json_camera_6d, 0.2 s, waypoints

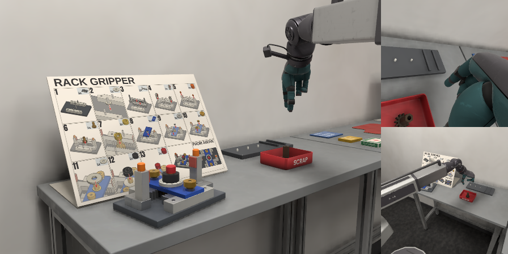R 284 -63 1023, 0 99 16, 15 -16 97, 43, tips 15 5 122, 16 90 122, 7 36 87, -8 32 78, -18 32 70. Camera 280, -1 -99 -16
{"arm": {"position": [0.284, -0.063, 1.023], "rotation": [-0.988, -0.022, 0.153, 0.155, -0.160, 0.975], "gripper": 0.043, "thumb": [0.015, 0.005, 0.122], "index": [0.016, 0.090, 0.122], "middle": [0.007, 0.036, 0.087], "ring": [-0.008, 0.032, 0.078], "little": [-0.018, 0.032, 0.070]}}

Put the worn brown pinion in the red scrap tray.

{"done": true}
